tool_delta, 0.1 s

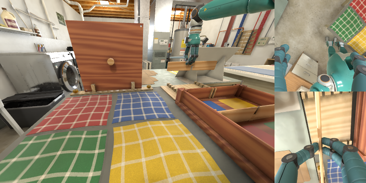R 313 73 587, 1 100 1, 8 1 -100, 2, tips 0 -10 145, 12 9 146, -12 9 146. L -361 -273 -140, 0 100 0, 70 0 72, 126, tips 0 75 145, 12 -74 147, -12 -74 147. Base. Head -46 25. Camera 252, 0 42 91, 100 0 0

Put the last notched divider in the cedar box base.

R504518497499499510498t500523487i500483492m500482491 L500500500 B500500500 E501500
